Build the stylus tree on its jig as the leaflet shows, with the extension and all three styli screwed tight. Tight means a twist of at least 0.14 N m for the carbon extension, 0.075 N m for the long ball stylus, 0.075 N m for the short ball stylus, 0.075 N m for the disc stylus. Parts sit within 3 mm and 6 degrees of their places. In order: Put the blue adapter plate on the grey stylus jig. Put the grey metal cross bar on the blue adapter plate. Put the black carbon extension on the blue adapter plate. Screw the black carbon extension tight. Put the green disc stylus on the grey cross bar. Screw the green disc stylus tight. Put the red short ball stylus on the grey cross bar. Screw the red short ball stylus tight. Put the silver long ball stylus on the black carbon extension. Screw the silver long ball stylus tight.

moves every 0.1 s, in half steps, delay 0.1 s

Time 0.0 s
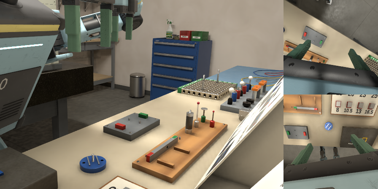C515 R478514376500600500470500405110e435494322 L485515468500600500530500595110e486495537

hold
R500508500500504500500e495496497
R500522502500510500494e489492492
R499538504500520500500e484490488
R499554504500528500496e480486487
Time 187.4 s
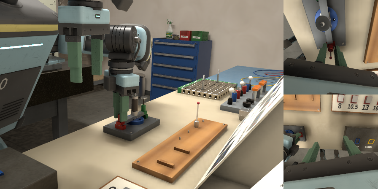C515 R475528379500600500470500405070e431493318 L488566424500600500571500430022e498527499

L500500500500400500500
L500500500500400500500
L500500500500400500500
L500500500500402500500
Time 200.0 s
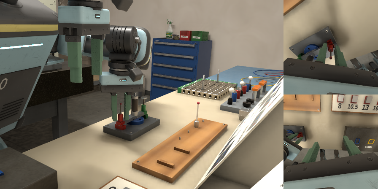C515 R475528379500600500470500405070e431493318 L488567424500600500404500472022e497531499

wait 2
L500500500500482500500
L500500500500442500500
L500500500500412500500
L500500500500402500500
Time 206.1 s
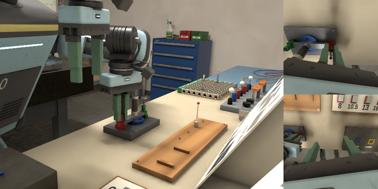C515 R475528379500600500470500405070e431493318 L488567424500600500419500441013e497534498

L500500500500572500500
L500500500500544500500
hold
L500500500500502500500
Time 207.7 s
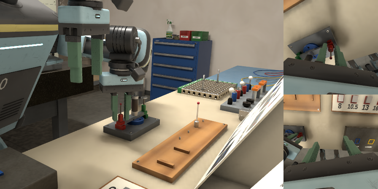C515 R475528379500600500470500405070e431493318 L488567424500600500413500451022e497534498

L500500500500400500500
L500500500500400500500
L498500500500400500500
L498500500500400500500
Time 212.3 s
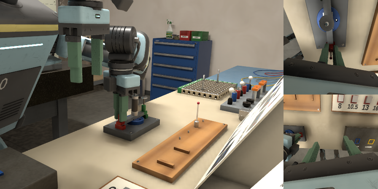C515 R475528379500600500470500405070e431493318 L488567424500600500550500413013e495539497

L500500500500580500500
L500500500500580500500
L500500500500580500500
L500500500500580500500
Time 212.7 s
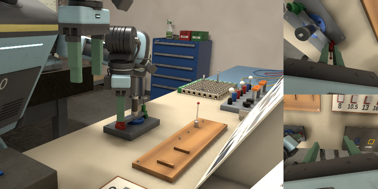C515 R475528379500600500470500405070e431493318 L488567424500600500492500400013e496537497

L500500500500578500500
L500500500500578500500
L500500500500580500500
L500500500500580500500
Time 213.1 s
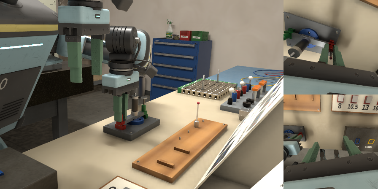C515 R475528379500600500470500405070e431493318 L488567424500600499438500422013e496535498

L500500500500580500500
L500500500500578500500
L500500502500554500500
hold
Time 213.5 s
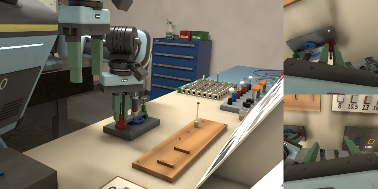C515 R475528379500600500470500405070e431493318 L488567424500600500407499463013e497534498

L500500500502504500500
hold
L500500500500500500515
L500500500498500500509
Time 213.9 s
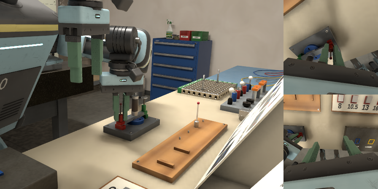C515 R475528379500600500470500405070e431493318 L488567424500600500404500472013e497534498

hold
hold
hold
hold
L500500500500484500500
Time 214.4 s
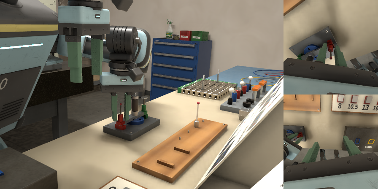C515 R475528379500600500470500405070e431493318 L488567424500600499404499472022e497534498

L500500500500446500500
L500500500500414500500
L500500500500400500500
L500500498500400500500
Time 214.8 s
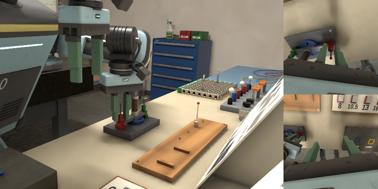C515 R475528379500600500470500405070e431493318 L488567425500600499426499433022e496536498

L500500498500400500500
L500500500500400500500
L500500500500398500500
L500500500500400500500
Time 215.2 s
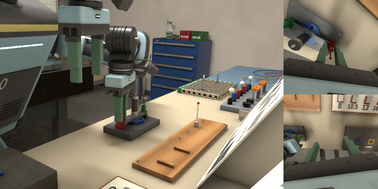C515 R475528379500600500470500405070e431493318 L488567424500600499491499400022e496538497

L500500500500400500500
L502500500500400500500
L502500500500400500500
L500502500500400500500
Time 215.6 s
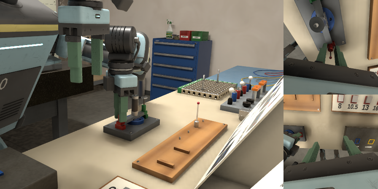C515 R475528379500600500470500405070e431493318 L488567424501600499561499421022e495541496

L498500500500400500500
L498500502500400500500
L500500500500400500500
L500500500500400500500
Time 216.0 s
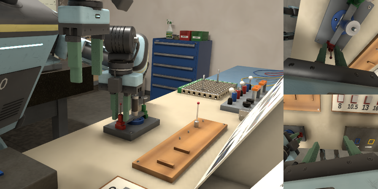C515 R475528379500600500470500405070e431493318 L488567425501600500599499484022e494544494

L500500500500422500500
L500500500500462500500
hold
hold
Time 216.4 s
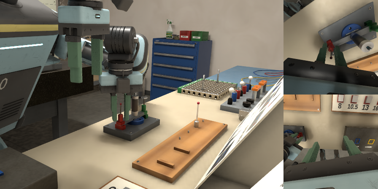C515 R475528379500600500470500405070e431493318 L488567424501600500596499529022e494544494

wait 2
L500500500500500500496
hold
L500500500500500500496
L500500500500500500496
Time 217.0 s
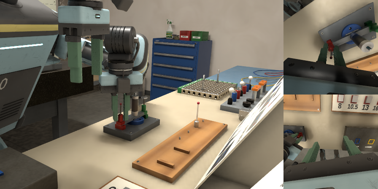C515 R475528379500600500470500405070e431493318 L488567424501600500596499528018e494544494

hold
L500500500500500500496
hold
L500500500500500500496
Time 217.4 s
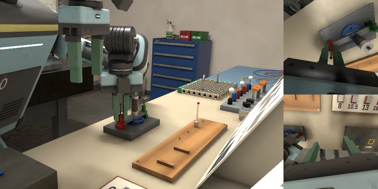C515 R475528379500600500470500405070e431493318 L488567424501600500596499528013e494544494

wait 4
L500500500500518500500
L500500500500550500500
L500500500500572500500
L500500500500578500500
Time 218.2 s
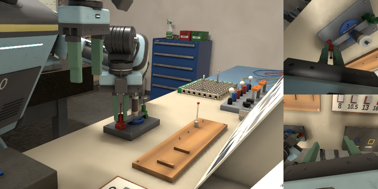C515 R475528379500600500470500405070e431493318 L488567424501600500600499497013e494543495

L500500502500580500500
L502500502500580500500
L502500500500578500500
L500500500502580500500
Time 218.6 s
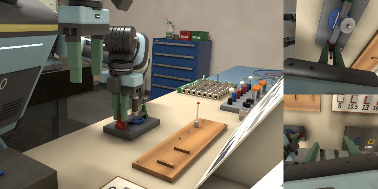C515 R475528379500600500470500405070e431493318 L488567424501600499581499441013e495540496

L500500500502580500500
L500500500500580500500
L500500500500580500500
L500500502500580500500
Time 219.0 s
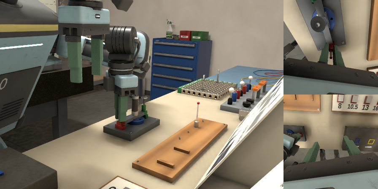C515 R475528379500600500470500405070e431493318 L488567424501600500534499406013e496538497

L500500500500580500500
L500500500500580500500
L500500500500580500500
L500500500500580500500
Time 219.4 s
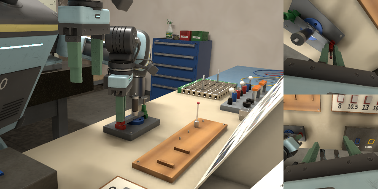C515 R475528379500600500470500405070e431493318 L488567424500600499475500403013e496536498

L500500500500580500500
L500500500500580500500
L500500500500578500500
L500500500500580500500
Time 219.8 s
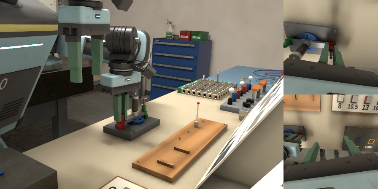C515 R475528379500600500470500405070e431493318 L488567424500600499425500434013e496535498

L500500500500580500500
L500500500500564500500
L500500500500530500500
hold
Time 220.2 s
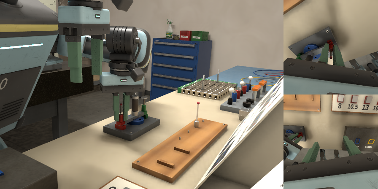C515 R475528379500600500470500405070e431493318 L488567424500600500404500472013e497534498

hold
L500500500500500500514
L500500500500500500509
hold
hold
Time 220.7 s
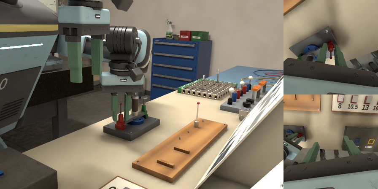C515 R475528379500600500470500405070e431493318 L488567424500600499404500472022e497534498

hold
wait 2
L500500500500478500500
L500500500500438500500
L500500498500410500500
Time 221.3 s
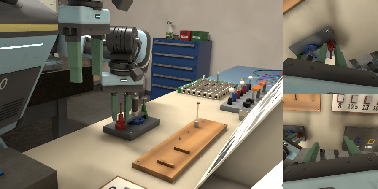C515 R475528379500600500470500405070e431493318 L488567424500600499406499466022e497534498

L500500498500402500500
L500500500500400500500
L500500500500400500500
L500500500500400500500
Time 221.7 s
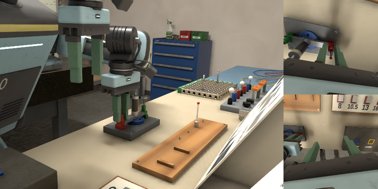C515 R475528379500600500470500405070e431493318 L488567424500600499459499409022e496537497

L500500500500400500500
L500500500500398500500
L500500500500400500500
L500500500500400500500
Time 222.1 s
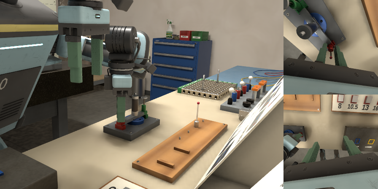C515 R475528379500600500470500405070e431493318 L488567424501600499532499405022e495540496

L500500500500400500500
L500502500500402500500
L500500500500400500500
L500500500500400500500
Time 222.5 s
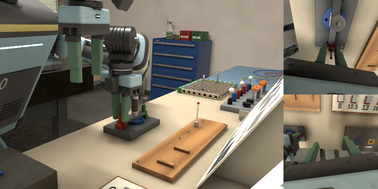C515 R475528379500600500470500405070e431493318 L488567424501600500588499452022e494543495

L500500500500400500500
L500500500500402500500
L500500500500430500500
L500500500500468500500
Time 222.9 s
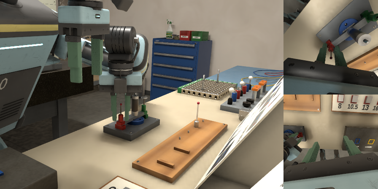C515 R475528379500600500470500405070e431493318 L488567424501600500599499515022e494544494

hold
hold
hold
L500500500500502500496
hold
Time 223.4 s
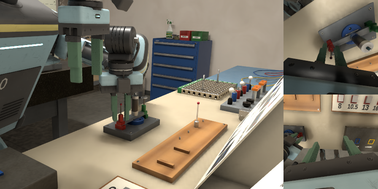C515 R475528379500600500470500405070e431493318 L488567424501600500596499528022e494544494

L500500502500500500496
L500500502500500500496
L500500500500500500496
L500500500500500500496
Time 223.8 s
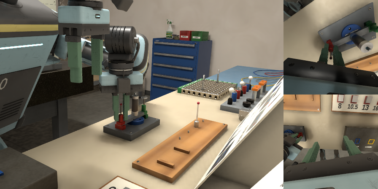C515 R475528379500600500470500405070e431493318 L488567425501600500596499528014e494544494

hold
L500500500500500500496
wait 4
L500500500500510500500
L500500500500540500500
L500500500500566500500
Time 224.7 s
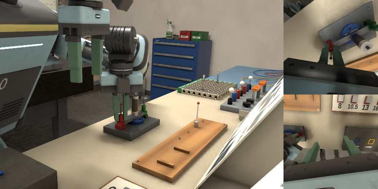C515 R475528379500600500470500405070e431493318 L488567425501600500599499516013e494543495

L500500498500578500500
L500500498502580500500
L500500500502580500500
L500500500500480500500
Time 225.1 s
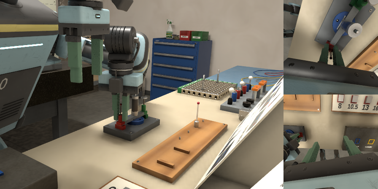C515 R475528379500600500470500405070e431493318 L488567424501600501591499458013e495541495

L500500500498446500500
hold
hold
hold
L500500500500500500515
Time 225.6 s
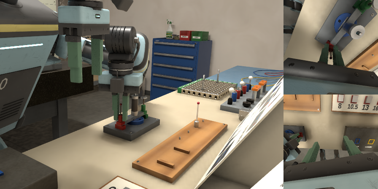C515 R475528379500600500470500405070e431493318 L488567424501600500598499481013e494542495

L500500500500500500509
hold
hold
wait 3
L500500500500488500500
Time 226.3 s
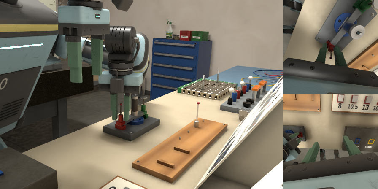C515 R475528379500600500470500405070e431493318 L488567424501600500598499481022e494542495

L500500500500450500500
L500500500500414500500
L500500500500400500500
L500500500500398500500
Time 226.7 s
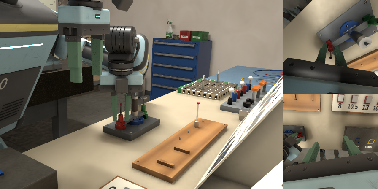C515 R475528379500600500470500405070e431493318 L488567424501600500594499533022e494544494

L500500500500400500500
L498500500500428500500
L498500500500470500500
L500500500500494500500
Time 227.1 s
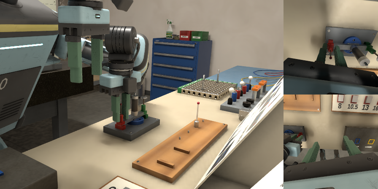C515 R475528379500600500470500405070e431493318 L488567425501600501566499575022e494544494

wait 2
L500500500500500500496
hold
L500500500500500500496
L500500500500502500496
